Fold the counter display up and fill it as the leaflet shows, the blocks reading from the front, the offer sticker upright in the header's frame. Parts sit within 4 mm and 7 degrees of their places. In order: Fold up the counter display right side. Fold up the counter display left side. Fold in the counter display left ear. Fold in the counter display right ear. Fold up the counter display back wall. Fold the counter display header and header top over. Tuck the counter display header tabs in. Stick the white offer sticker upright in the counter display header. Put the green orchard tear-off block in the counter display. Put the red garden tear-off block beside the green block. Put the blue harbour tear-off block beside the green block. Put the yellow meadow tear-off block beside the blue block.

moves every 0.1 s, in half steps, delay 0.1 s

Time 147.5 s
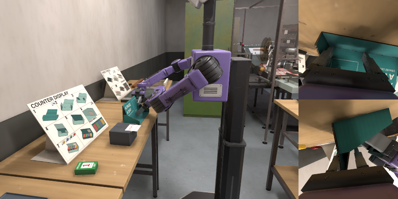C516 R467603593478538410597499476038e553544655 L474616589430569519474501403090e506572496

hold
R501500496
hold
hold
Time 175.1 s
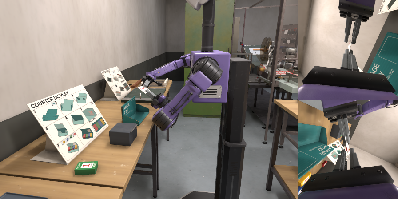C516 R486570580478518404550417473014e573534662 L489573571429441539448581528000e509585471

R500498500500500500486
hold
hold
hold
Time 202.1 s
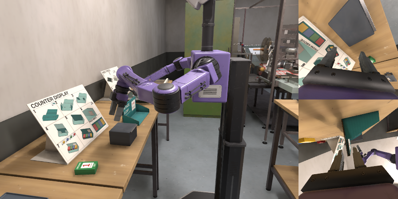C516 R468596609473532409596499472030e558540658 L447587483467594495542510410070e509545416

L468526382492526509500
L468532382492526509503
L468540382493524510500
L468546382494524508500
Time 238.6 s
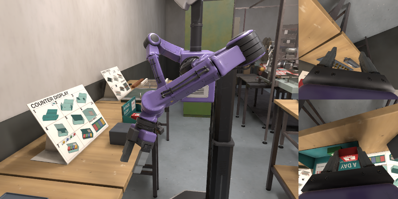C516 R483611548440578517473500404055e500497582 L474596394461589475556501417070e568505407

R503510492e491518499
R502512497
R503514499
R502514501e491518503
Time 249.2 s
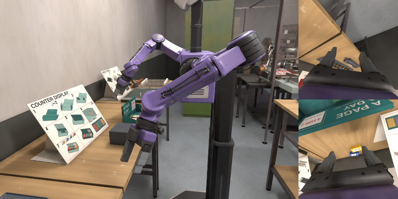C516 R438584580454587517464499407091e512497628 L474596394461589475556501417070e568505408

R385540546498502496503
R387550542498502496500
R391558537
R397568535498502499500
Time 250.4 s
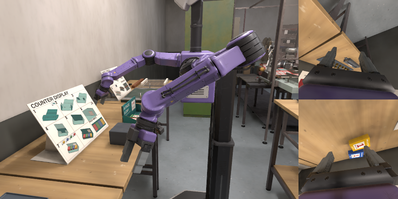C516 R402604593458589516462499408094e496524615 L474596394461589475556501417070e568505407

hold
hold
B504500500
B517500500
B533500500
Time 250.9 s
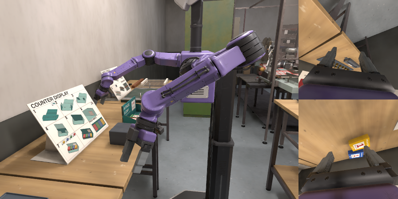C516 R401604593458589516462499408094e495524615 L473595394461589475556502417070e568505408

B546500500
B551500500
B548500500
B537500500
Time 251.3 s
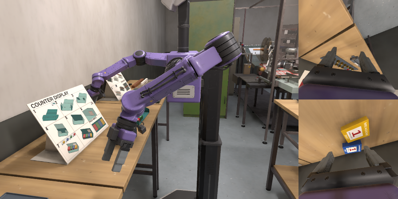C516 R385604596458589516462499408094e480524618 L457596397461589475556501417070e552505410

B519500500
hold
hold
hold
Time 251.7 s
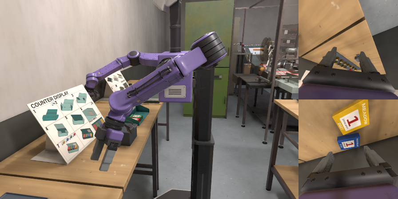C516 R376604598459590516462499408094e470524619 L448596398462589475556501417070e542505412

hold
R493506503
hold
hold
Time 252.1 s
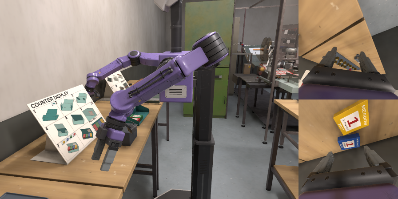C516 R375605598459590516462499408094e470524619 L448596398462589475556501417070e542505412

hold
hold
hold
hold
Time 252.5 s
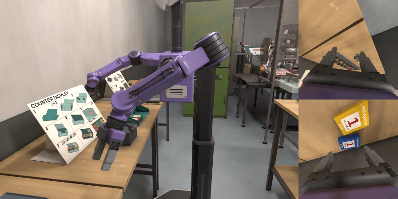C516 R376604598458589516462499408094e470524620 L448595398461589475556501417070e542505412

hold
R497506501
R491512499
R484526499
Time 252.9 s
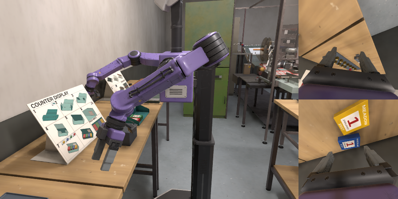C516 R376604598458589516462499408094e470524619 L448595398461589475556501417070e542505412

R478536497
R477544499
R478546500
R480548501
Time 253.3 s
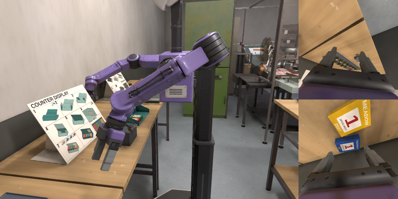C516 R373609598459590516462499408094e469529616 L448596398461589475556501417070e542505412

R483548503502500501500
R488542504
R493534503
hold
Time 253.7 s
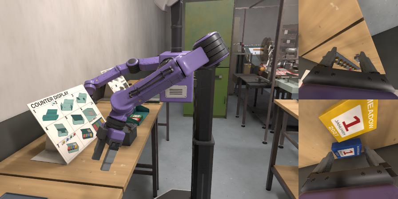C516 R370618598459590517462500408094e467537610 L448596398461589475556501417070e542505412

hold
R499502502
hold
R500500500500500500493
R500500500
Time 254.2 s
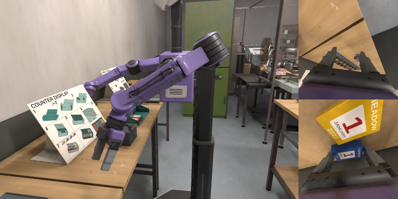C516 R370619598458589517462500408094e467539609 L448596398461589475556501417070e542505412

R500500500500500500493
hold
R500500500500500500493
hold
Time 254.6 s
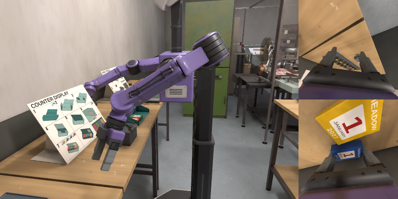C516 R369619598458589517462500408080e467539609 L448596398461589475556501417070e542505412

R500500500500500500493
R500500500500500500504
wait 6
R500482500
R503464499
R504438501
R513424499500504500500
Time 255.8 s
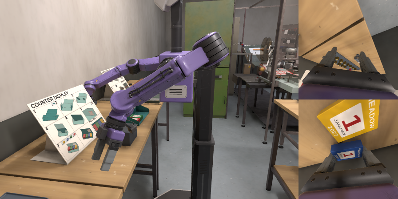C516 R369616598458589517462500408079e467538610 L448596398461589475556501417070e542505412

R524420497500514500500
R539422495498526499500
R558430493498534499500
R575434492500538500500
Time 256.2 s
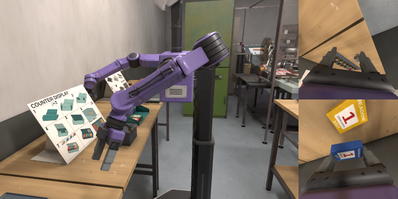C516 R374604598460589520454499411079e468527615 L448596398461589475556501417070e542505412

R590440491501540498500
R600446490501540498500
R607452488499540497500
R610456487501540498500
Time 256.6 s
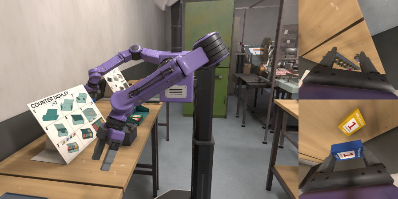C516 R387595596464589528437499423079e472514619 L448596398461589475556501417070e542505412

R605462486501542498500
R602466489501542498500
R595470487499542497500
R593470488498540499500
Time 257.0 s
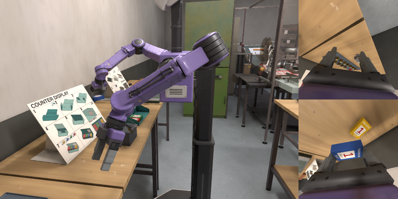C516 R404589593472589535421499439079e476504622 L448596398461589475556501417070e542505412

R591472486500540500500
R589474485500540500500
R590476484501540498500
R590476484501540498500
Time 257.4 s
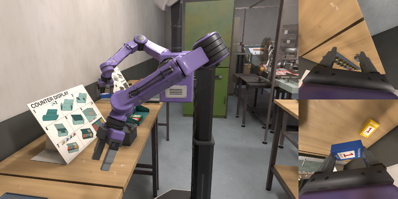C516 R418584591479589540410499457079e480497623 L448596398461589475556501417070e542505412

R590478484501540498500
R592480485501542498500
R594484486498542499500
R598488484498540499500
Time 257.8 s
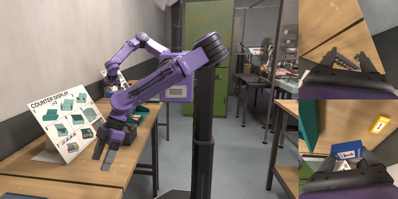C516 R431581589488589543403499475079e483493623 L448596398461589475556501417070e542505412

R600492483498538499500
R606496482501536498500
R619502481501534498500
R632506480501532498500
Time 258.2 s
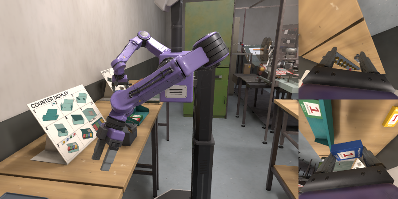C516 R449579585498590545400499498079e485491625 L448596398461589475556501417070e542505412

R642508479500530500500
R643510480499530497500
R630514482499530497500
R609520484499528497500
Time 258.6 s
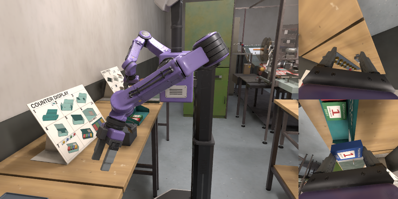C516 R470581582505589544401499515079e487490628 L448596398461589475556501417070e542505412

R574528490501524498500
R542540495500516500500
R518562498500510500500
R504584501
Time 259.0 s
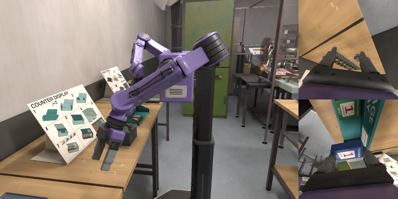C516 R482584580511589544403499526079e485494629 L448596398461589475556501417070e542505412

R500604500
R497612501
R497604501
R497586501
